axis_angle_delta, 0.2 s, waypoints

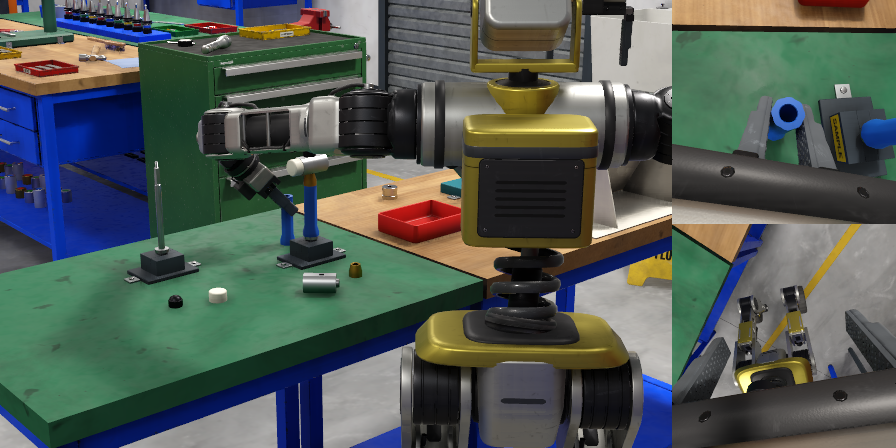R 316 -129 413, 0 0 -100, 0 -100 0, 110. L 556 408 78, 32 -60 -73, -89 -46 0, 24. Base. Camera -1504 145 689, 95 8 -30, 8 -100 -1

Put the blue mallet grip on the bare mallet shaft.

right position: 0.0 0.0 0.0
left position: -0.7 1.2 3.1; rotation: 0.29 0.16 0.94 0.6; gripper: 0.0
